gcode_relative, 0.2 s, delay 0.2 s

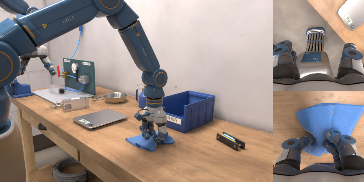R 304 -575 33, -1 -1 -100, 78 63 -2, 25, tips 0 -25 116, 16 23 117, -16 23 117. L 440 -81 256, 0 0 -100, 0 -100 0, 115, tips 0 72 116, 15 -71 117, -15 -71 117. Camera -481 -541 385, 97 4 -23, 4 -100 0

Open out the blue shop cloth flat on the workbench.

T1 G91 G1 X0.1 Y0.5 Z1.3 A0.0 B0.0 C0.0 S33.4
